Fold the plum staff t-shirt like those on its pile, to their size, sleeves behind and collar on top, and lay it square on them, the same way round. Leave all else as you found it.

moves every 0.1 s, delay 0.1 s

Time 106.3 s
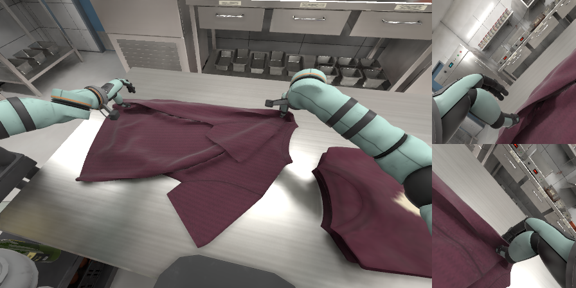C554 R551614357501600501522499598000t513537602i517549605m505548605e590577274 L422601368509589545480546414039t512486604i518435605m503434605e373545270 E512542

L504499498502500500500
hold
hold
hold
L501501500498499500500m500501500
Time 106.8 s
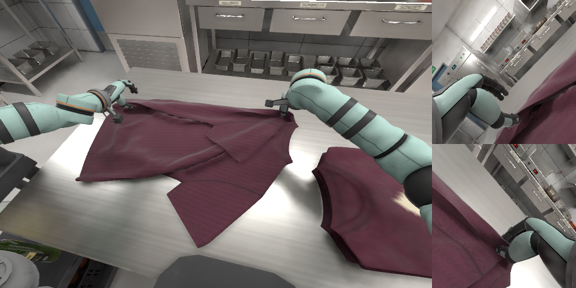C554 R551614357501600501522499598000t513537602i517549605m505548605e590577274 L423601368510587548480549415039t512486604i518435605m503434605e373547270 E512542

L503503502495498500500t500499500i500501500
L503505503493498501500
L503505504493497502500
L503506504492497502500t501495500i500503500m500501500
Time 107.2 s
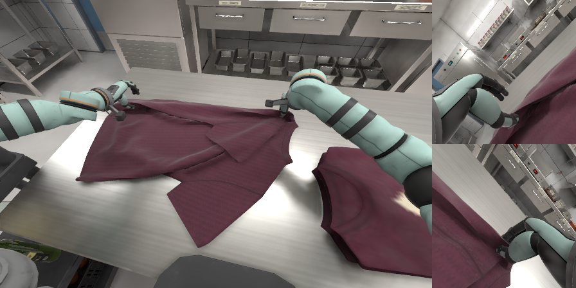C554 R551614357501600501522499598000t513537602i517549605m505548605e590577274 L424603369508590542482543411038t512486604i518435605m503435605e374547273 E512542

L503506504492497501500t501500500i500501500m500501500
L503505503493497501500t501496500i500503500m500502500
L503504501495498501500t500501500i499500500m500501500
L502501500497499501500
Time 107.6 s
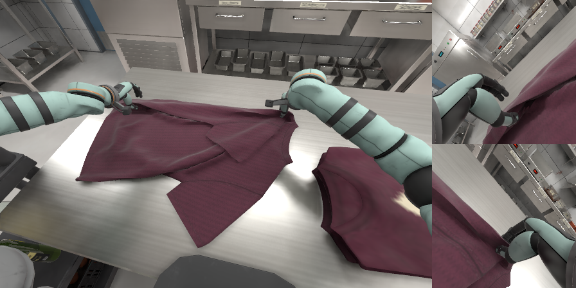C554 R551614357501600501522499598000t513537602i517549605m505548605e590577274 L425607371505595532486532406034t513484605i518437605m504436605e377547277 E512542

Li500499500
L501498499500500500500
hold
L501499499
L501501500
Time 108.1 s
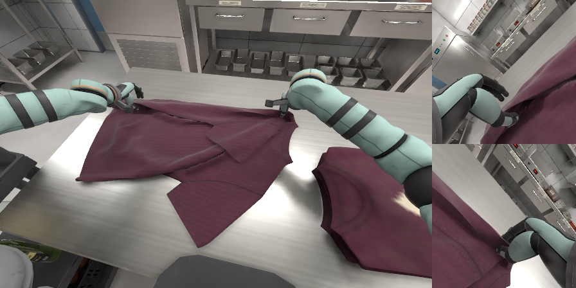C554 R551614357501600501522499598000t513537602i517549605m505548605e590577274 L425608371504596529486529405035t513484605i518437605m504437605e378548278 E512542

L501503501
L501505501
L501506502
L501506503
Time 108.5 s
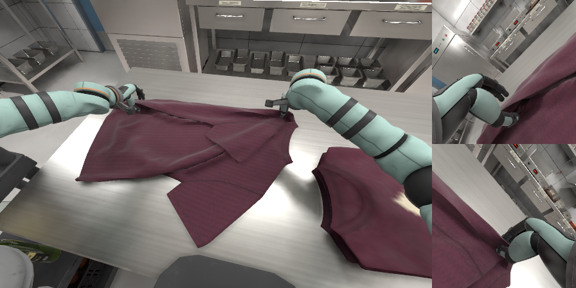C554 R551614357501600501522499598000t513537602i517549605m505548605e590577274 L425610372504596529486529405035t513484605i518437605m504437605e378549279 E512542

L501506502
L501506502
L501505501
L501502500
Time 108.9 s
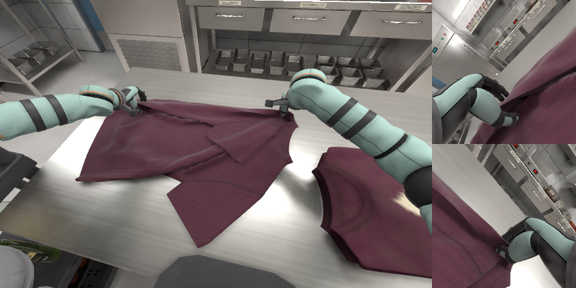C554 R551614357501600501522499598000t513537602i517549605m505548605e590577274 L425614374504596529486529405035t513484605i518437605m504437605e380552281 E512542

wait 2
Lt500497500i500503500m500503500
Li500502500m500501500
Lt500491498i500506499m500503499
Lt500498500i500501500m500501500
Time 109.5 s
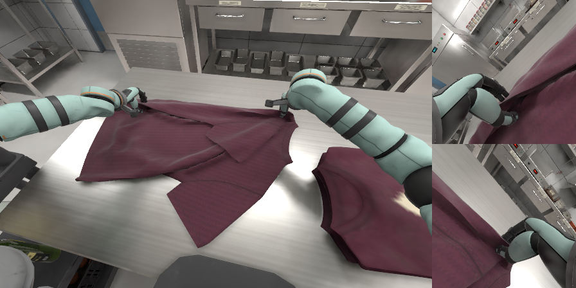C554 R551614357501600501522499598000t513537602i517549605m505548605e590577274 L425614374504596529486529405031t513482604i518439605m504438605e380553281 E512542

Lt500494499i500505499m500503500
Lt500501501i500501501m500501501
Lt500497500i500504500m500504500
Li500503500m500505500
Lt500496500i500505500m500505500
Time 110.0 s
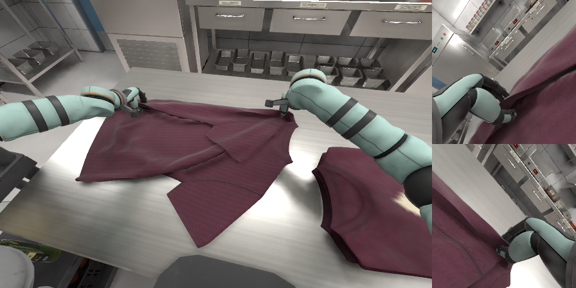C554 R551614357501600501522499598000t513537602i517549605m505548605e590577274 L425614374504596529486529405023t513478604i518443605m504441605e380553281 E512542

Li500504500m500505500
Lt500497500i500504500m500505500
Lt500497500i500505500m500505500
Lt500497500i500505500m500505500
